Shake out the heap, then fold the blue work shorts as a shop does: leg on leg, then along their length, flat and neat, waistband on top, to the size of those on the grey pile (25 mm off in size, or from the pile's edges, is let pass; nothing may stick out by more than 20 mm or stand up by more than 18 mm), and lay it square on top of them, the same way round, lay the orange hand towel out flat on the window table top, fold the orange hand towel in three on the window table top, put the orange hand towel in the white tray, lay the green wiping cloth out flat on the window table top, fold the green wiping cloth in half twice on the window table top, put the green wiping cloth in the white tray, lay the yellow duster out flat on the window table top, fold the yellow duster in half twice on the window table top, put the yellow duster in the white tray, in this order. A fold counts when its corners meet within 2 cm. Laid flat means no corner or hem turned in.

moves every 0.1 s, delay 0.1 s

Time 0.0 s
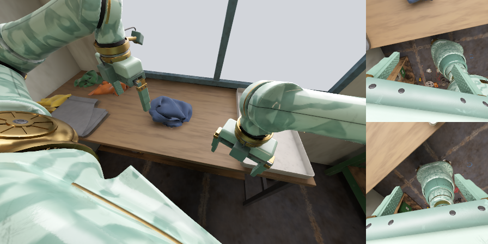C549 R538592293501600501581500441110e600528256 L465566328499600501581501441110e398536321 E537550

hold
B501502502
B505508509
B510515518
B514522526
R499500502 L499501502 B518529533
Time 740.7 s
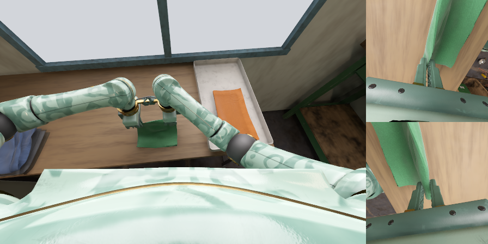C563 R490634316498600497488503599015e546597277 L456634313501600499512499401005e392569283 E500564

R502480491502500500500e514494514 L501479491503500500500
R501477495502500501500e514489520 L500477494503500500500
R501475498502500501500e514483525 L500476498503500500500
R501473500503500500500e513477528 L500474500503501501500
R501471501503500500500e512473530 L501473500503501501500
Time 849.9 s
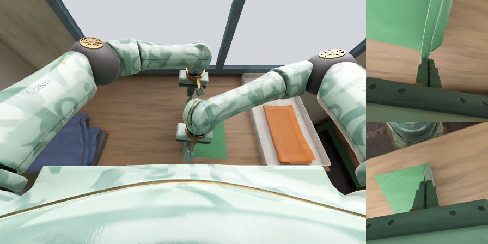C563 R511628290491599494400491503003e582555310 L511629351493600506400492503002e456550311 E500564

R521502498499499502500 L521502498502501502500
R522503498499500502500 L522503498502501502500
R522503498499500502500 L521503499502500502500
R518503498 L517503499501500502500
R512503498 L512502499
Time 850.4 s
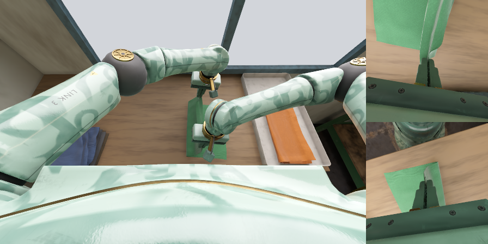C563 R522629290487599492401487503003e597555304 L522630350489599508401488503002e471553306 E500564

R505502498
R501500499500500501500 L501500500501500500500
hold
hold
hold
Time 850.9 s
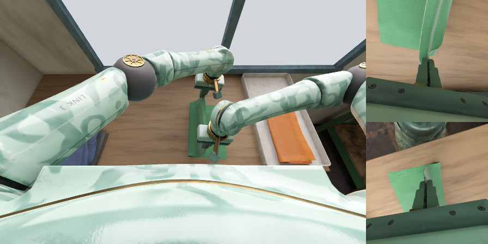C563 R524630289486599492401486503003e601556302 L524631350488599508401488504002e477554303 E500564

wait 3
R499500499 L499499500
R497500499 L497499500 B500498499
R496500499 L495499500 B500497499
R495499499 L494500500 B501496498
R493499499 L492500499500499500500 B501494497
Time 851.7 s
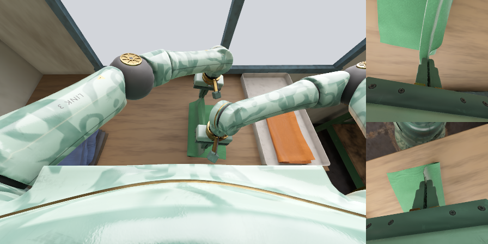C563 R523630289486599492401486503003e600556302 L523630350488599508401488504002e475554304 E500564

R492500499500499500500 L490500500 B501493497
R491500499 L489499500 B501492497
R489500498500499500500 L487499499501499500500e485494508 B501491496
R488499498 L486499499 B501490496
R487499498500499500500 L484500499500499500500 B502489495
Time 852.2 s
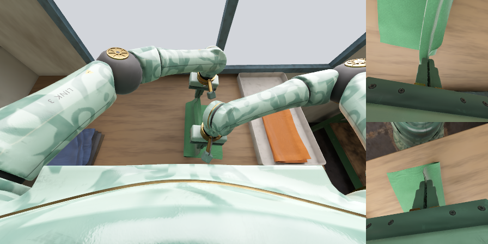C563 R519630289486599492401486502003e595557305 L518631349488599508401488502002e468552308 E500564

R486500498 L483500499 B502488495
R485500498499499500500 L482499499500499501500 B502487494
R484499497 L480499498500499501500 B502486494
R483499498500498500500 L479500498500498500500 B502485494
R482500498 L479500498 B502485494
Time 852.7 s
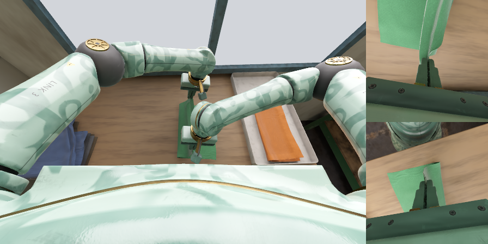C563 R511630288487599491401487500003e586558308 L509631349487599508401487501002e457551311 E500564

R481500497 L478499498500499500500 B502484493
R481499497500499501500 L477499498500499501500 B502484493
R481499497500498501500 L477500498500498501500 B502483493
R480499496500498500500 L477500497e479494503 B502483493
R480500497 L477499497500499500500 B502483492
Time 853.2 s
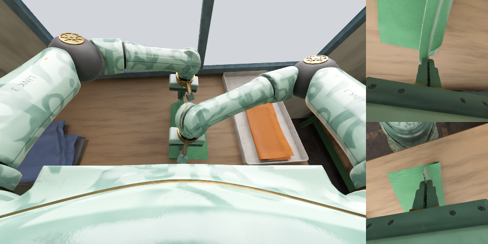C563 R501630287487599491401486497003e576559310 L497631348487599508401487498002e445549313 E500564

R480500497500499500500 L476499497500499500500 B502483492
R480499496500498501500 L476499497500498500500 B502483493
R481499496 L477500497 B502483493
R481500496500499500500 L477500497500499500500 B502483493
R481500496500499500500 L478499497500499500500 B502484493
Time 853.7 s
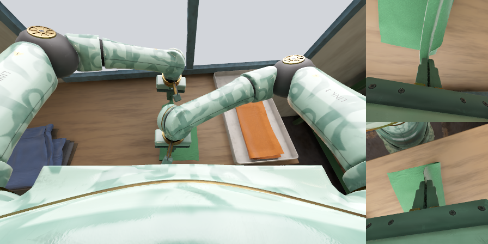C563 R490629286487599491401486495003e565559311 L485630346487599508401488495002e433546313 E500564

R481499496500498500500e483505497 L478499496500498500500 B502484493
R482499496 L478499496 B502484493
R483499496 L480500497500499501500 B502485494
R484500497500499501500 L481500497500499501500 B502486494
R485500497 L481500497500499500500 B502487494
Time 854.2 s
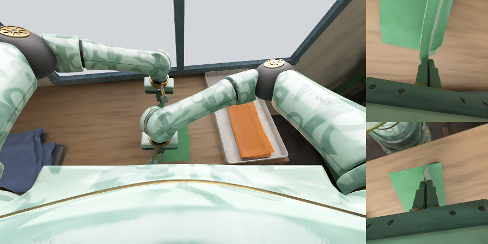C563 R480630284487599491401487492003e554561309 L474630344487599507401488493002e423545311 E500564

R486500496499499500500 L482499497500499500500 B502488495
R487499497500499500500 L484499497500499500500 B501488495
R488499497500499500500 L486500498 B501489495
R489499497500499500500 L488500498500499501500 B501490496
R490500497 L488500498 B501491496
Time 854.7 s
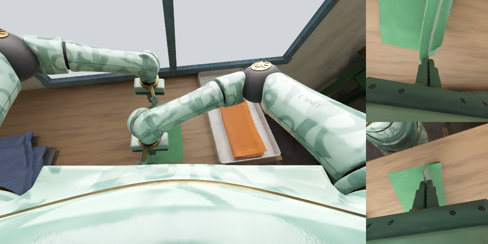C563 R473630283487599490401487490003e547562308 L465630342487599507401488491002e415544309 E500564

R491500497 L490499498500499500500 B501493497
R493500498 L492499498 B501494498
R495499498500499500500 L493500499 B501495498
R497499498 L495500499 B501496498
R498500499
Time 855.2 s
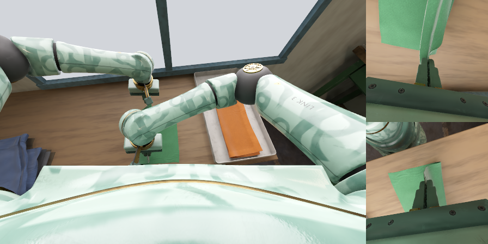C563 R469630282488599490401487489003e543562307 L460630341487599506401488490002e411544307 E500564

R498500499 L499499500
L499499500501500500500
hold
hold
R502502500500500502500 L503502500500500502500
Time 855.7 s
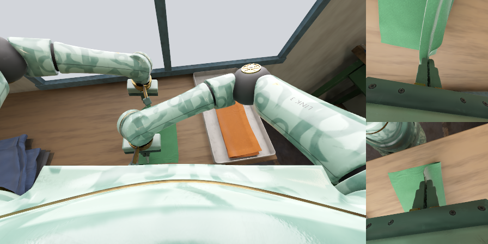C563 R468630281488599490401487489003e542562307 L459630341487599507401488490002e410544307 E500564

R503505500500500504500 L506504500500500504500
R506509500500501506500 L510508500499501506500
R508512501500501508500 L513511500499501508500
R509513501499501508500 L514513500499501508500
R510513501500501508500 L513513500499501508500
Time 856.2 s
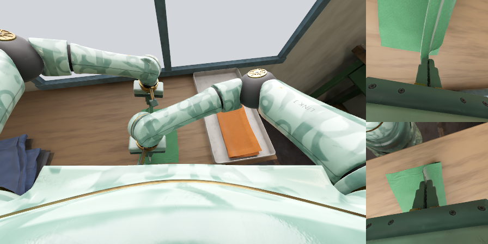C563 R470633282480597491403479490003e549566306 L463634341479598505403479491002e419546310 E500564

R509513500500501508500 L512513500499501508500
R509512499500501508500 L513512501500501508500
R509512500500501508500 L513511501500500507500
R510512500501501507500 L511511500499500506500
R509512500501501506500 L510510500499500506500
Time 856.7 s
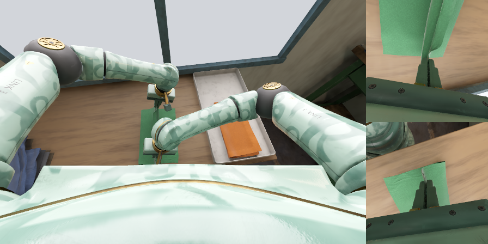C563 R475640282466593491407465492003e562575303 L470641342465594503406465492002e435552312 E500564

R509512499501501506500 L511510500500500506500
R509512499501501506500 L511511500500500505500
R510511499501501506500 L510511499499500505500
R510511499501500506500 L510511500499500505500
R510511500501500505500 L510511501500500506500
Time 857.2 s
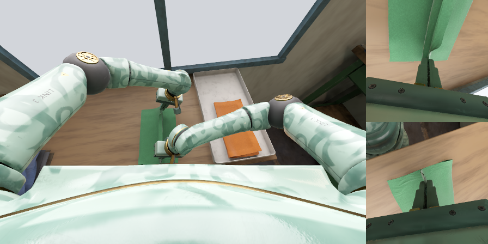C563 R480647282456589493411455492003e573580298 L475647342456590501411456493002e448558310 E500564

R509511500501501505500 L508510501500500505500
R508510500500501504500 L507509501500500504500
R506509501500500504500 L506509501500500504500
R506509501500500504500 L506509501500500504500
R505509501500500504500 L506509502500500503500
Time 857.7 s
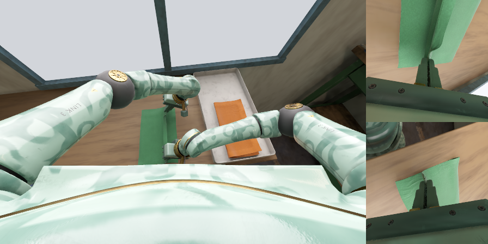C563 R484652283448585494415448493003e581584294 L480652342448585499415448493002e462566304 E500564

R505509500500500503500 L506508502500501503500
R503507499500500503500 L506506502
R503504499 L502504500501500502500e529511477
L499502498
L498501498500500501500e506503494
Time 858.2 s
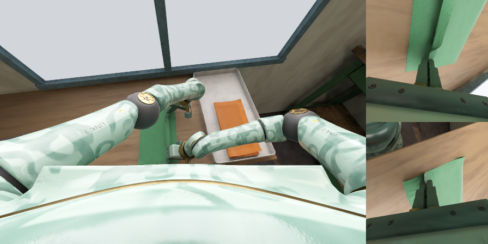C563 R486657283443582494418443493003e585585291 L482656343444583499417444493002e478573293 E500564

hold
hold
hold
hold
R500499500500500500514 L501500501500500499514e492500505
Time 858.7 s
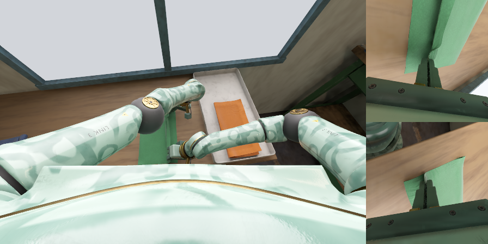C563 R487657283443582494418443493003e585585291 L482656343443582498418444493002e479573292 E500564

R501499500500500499509 L501500501501501499509
R502499500500500498500 L501499501501501498500
R502498500500500497507 L501498500502501497504
R502497500500500496500 L502497500502501496500
R503498500500500496508 L503498500502501496500
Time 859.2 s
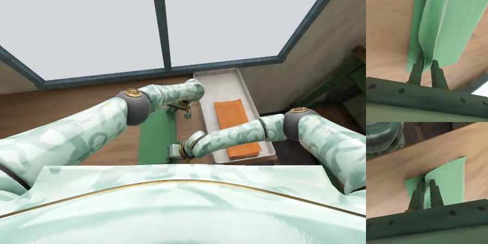C563 R487656283446584494416446493019e585585292 L483656343447585501416447493018e470573297 E500564

R507499500500500494500 L506498500501500495500
R511499501501500493500 L510499500501500493504
R513499501501500492500 L514499501501500492500
R515500500501499491504 L516499501501500492500
R515499500500500491500 L516499500501501491500
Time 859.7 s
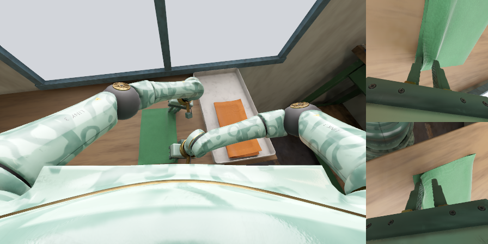C563 R492655283457590495410456492025e584582294 L488655343457590504410457492022e463571301 E500564

R514497501501500491507 L514498500501501491509
R509491500501500490500 L507492500501500490500
R502484500501500489509 L502485499501500489509
R496479499500500488500 L496479499500499488500
R494477499500500488504 L495477499499499488504
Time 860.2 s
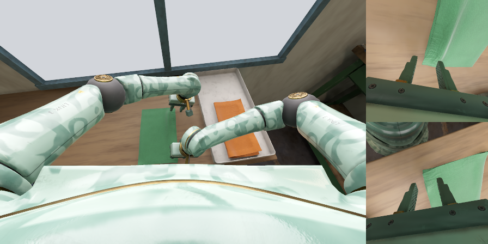C563 R497650284474596497404473492041e580578299 L492651343474596506404474493040e453569305 E500564

R496480499501500490500 L495480500500500490500
R497486500501499493500 L497485499500500493500
R499492500500499496500 L499492499
L500497500
R500500499
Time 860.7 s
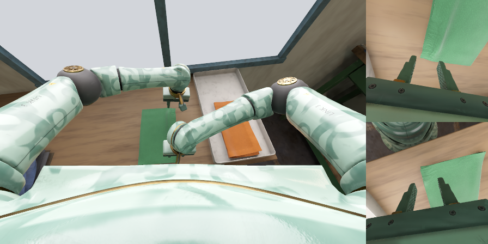C563 R496643284487599497401486491045e570571305 L491643343487599506401487492044e439565308 E500564

hold
hold
hold
R500499504500504500500 L496499499500496499500
R501499509500508499500 L491499498500492498500
R502499514499512498500 L485499498500488498500
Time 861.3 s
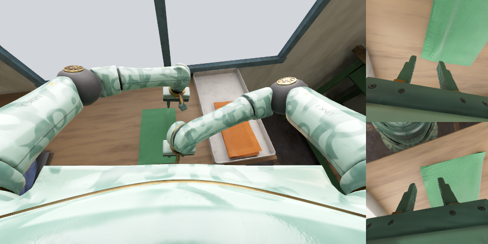C563 R495643284487599498401486493045e570571305 L490643343487599505401487490044e438565307 E500564

R502499518499515497500 L481500497500484497500
R501499520499517497500 L479500498500482497500
R501499521499517497500 L479500498500482496500
R501499521499517497500 L480500498500482496500
R502499520499517497500 L480499498500481497500
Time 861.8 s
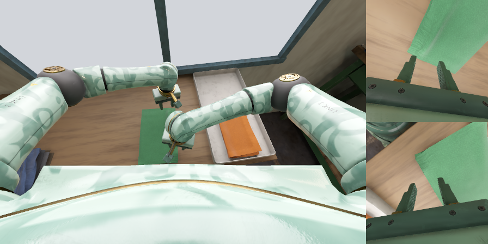C563 R497643294491600499402491520045e570569306 L481643342491600503408493462044e427564306 E500564

R503499519499517497500 L480499497500481497500
R504499519500517497500e499498500 L480499497500482497500e478495495
R503499520500517497500 L479499497500482497500
R502500520499517497500 L479499498500482497500
R500501520499517497500 L481501498500482497500
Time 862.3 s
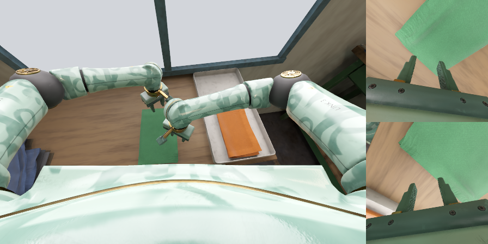C563 R498643304496600499414497550045e569567307 L470643341497600501426498433044e416563303 E500564

R499502521499517498500 L483503500500483497500
R496504524500517499500 L486504501500483498500
R493505526500518500500 L488506502500483499500
R491505527500518500500 L489507503500484500500
R491505528500518500500 L490507503499484500500
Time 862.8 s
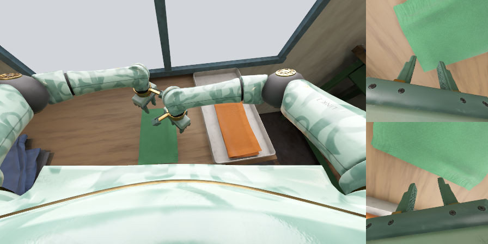C563 R497644317499600498434501575045e564567308 L461645341501600501451501413044e408563300 E500564

R491506529501518501500 L491507503500484499500
R490506530501519501500 L491506503500484499500
R491507529500519501500 L490506504500484500500
R491508530500518500500 L490506504500483500500
R492508531501518500500 L490507503500483500500
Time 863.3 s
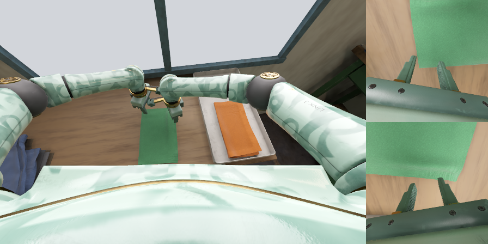C563 R492648332498600498464501593045e554568306 L456649343501600501479501402044e407565298 E500564

R492506530501518501500 L491506503500484500500
R494505523501514501500 L493504502500488500500
R495504516501510500500 L495503501500491500500
R497502509501505500500 L498502500
hold
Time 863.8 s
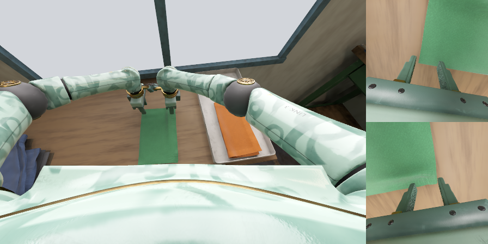C563 R488651345497600498491501600045e538569302 L452652344501600501505501400044e406566297 E500564

R500500500501500500500
R501500500
hold
hold
R499502499e501507498 L500501500e499505498
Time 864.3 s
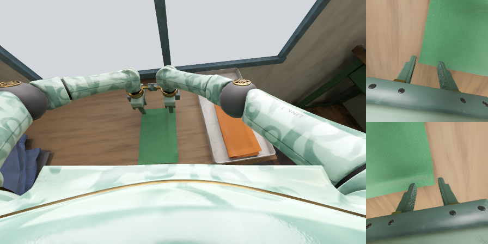C563 R488652346497600499493501600045e537569301 L452652344501600501506501400044e406566297 E500564

R499508499e501523493 L501508499e498519495
R500515499e501535490 L501514499e498531492
R501515500e500535490 L500514500e498532492
Re497526489 L500507501e499523492
R500501500
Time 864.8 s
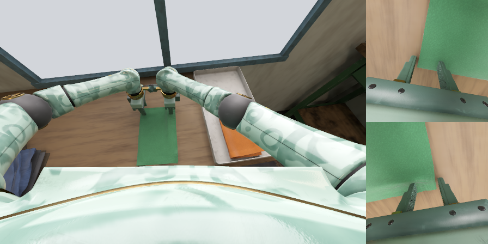C563 R488652344497600499493501600045e538575296 L452652342501600501506501400044e406571292 E500564

L500499499
hold
hold
R499501500 L500502501
R498502499500500499500 L500503501500499500500
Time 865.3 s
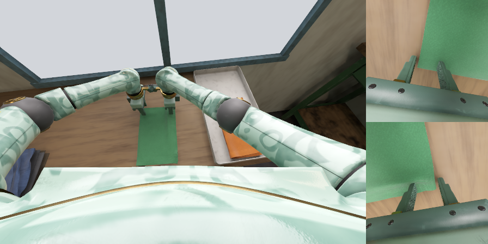C563 R488652344497600499493501600045e537578295 L452652343501600501506501400044e406574291 E500564

R498502499 L500503501500499501500
R498502500500500499500 L500502501
R499502500500500499500
hold
hold
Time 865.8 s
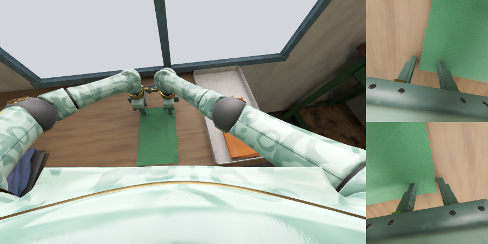C563 R487653344499600499493501600045e533576294 L452653343500600501507501400044e407574292 E500564

hold
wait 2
R500501500 L500501499
R500502500 L500503499
R500503499 L500503500
R500503499 L500503500
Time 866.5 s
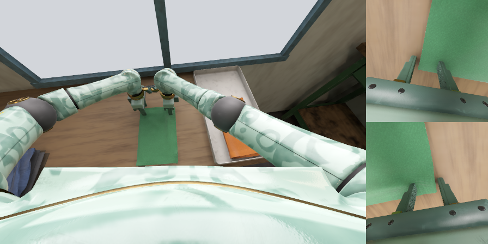C563 R487654344499600499493501600045e532575294 L452654343500600501507501400044e407574292 E500564

R500503499
L500503499
hold
hold
hold
hold
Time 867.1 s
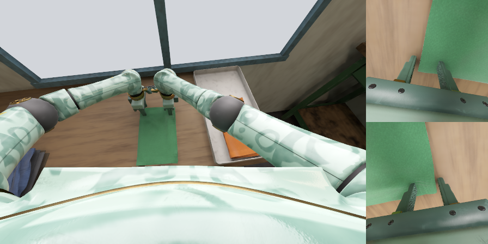C563 R486654345499600499493501600045e531575295 L452654343500600501507500400044e408575292 E500564

hold
R500503499500500500494 L500502499500500500494
R500503498 L501502497
R501503497500500500492 L500503497500500501494
R501502496 L500503496
R501503496500501501495 L500502496500500500492
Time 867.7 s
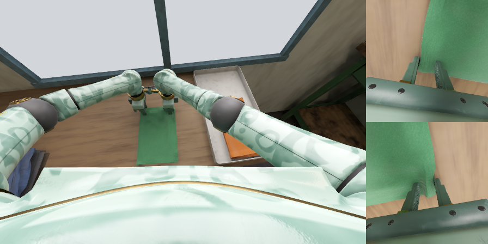C563 R486654344499600498492501600031e532575294 L452654343500600500507500400032e408575292 E500564

R501503496 L500502495
R501503496500500500494 L500503496500500500495
R501503495 L500503496
R501503496500500500495 L500503496500500500493
R501503496 L500503495
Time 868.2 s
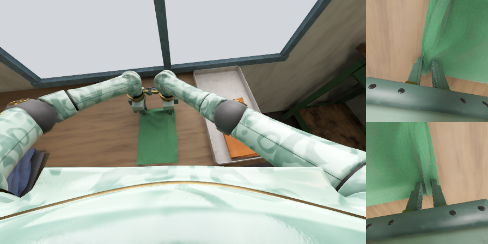C563 R486654342499600498493501600015e535578294 L452654341500600500507500400015e407575291 E500564

R501503496500500500495 L499503495500500500495
R502503495 L499503495
R502503496500500500495 L499503496500500501495
R502503496 L499503496500500501495
L499503497
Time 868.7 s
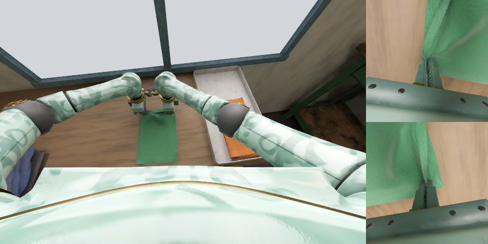C563 R486654340498600499493501600003e537580293 L452654339500600501507501400004e406575290 E500564

L499503497499500500500
hold
R502503498500500499490 L498503498499500500490
hold
L498503498500500501500
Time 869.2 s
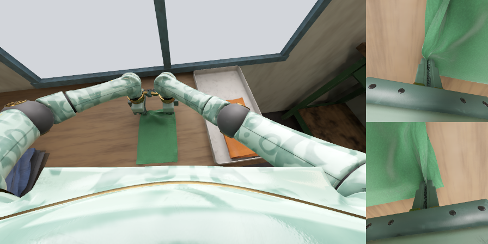C563 R486654340498600499492501600003e537581293 L452654339501600500507500400003e405575290 E500564

hold
hold
R502503500499501500514
R502502502499501500517
R502501504
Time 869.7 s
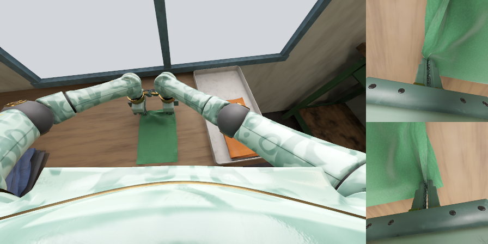C563 R487654340498600499493501600018e537581293 L452654339500600501507501400003e405575290 E500564

R502500505499500499515
R502500507
R501499508500500500513
R501498509500500500500
R501497508
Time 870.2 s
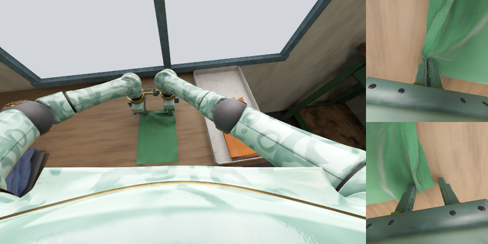C563 R487654343499600498493502600047e534577294 L452654339500600501507500400003e405575290 E500564

R500493505499500500500
R500491502
R501491501499500500500
R501493501499500500505
R500495500
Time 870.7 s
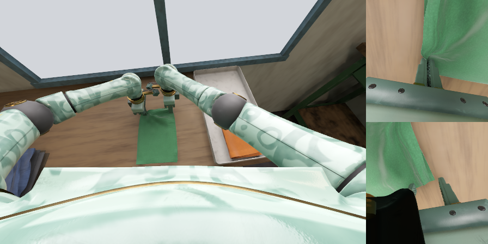C563 R488650345499600496493504600049e532574296 L452654339500600500507500400003e405575290 E500564

hold
hold
hold
hold
R500500500500500500503
hold
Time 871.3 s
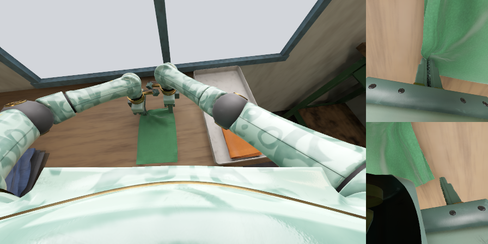C563 R488649345499600495493505600053e533574296 L452654339500600500507500400003e405575290 E500564

R500500500500500500494
hold
R499500499
R497501498500499500500
R495502497500497500500
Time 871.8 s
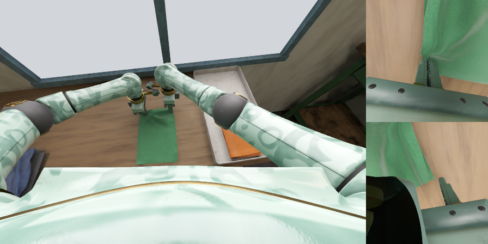C563 R487649345499600495493504600050e533574296 L452654339500600500507500400003e405575290 E500564

R494503496500496500500
R494505496500496500497
R495508497499497499507
R494507496499498500500
R495505495500498500500e494493501
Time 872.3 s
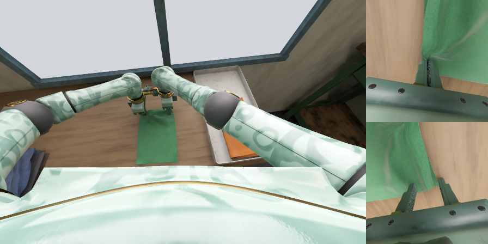C563 R484652343499600494487506599047e527571295 L452654339500600500507500400003e405575290 E500564

R501504500501500500500
R505503503
hold
R500500500
hold
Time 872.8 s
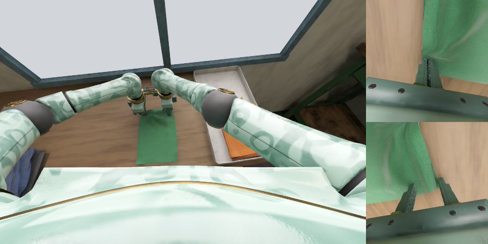C563 R485654343499600495487505599047e525569295 L452654339500600500507500400003e405575290 E500564

hold
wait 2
R500500499
R500501499
R501503499
R501503499
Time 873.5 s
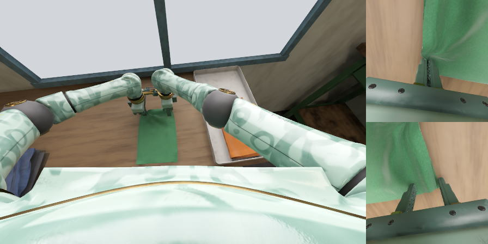C563 R485654343499600495487505599047e525569295 L452654339500600500507500400003e405575290 E500564

hold
hold
R501503498500501500493
R501503497
R502502496501500500495
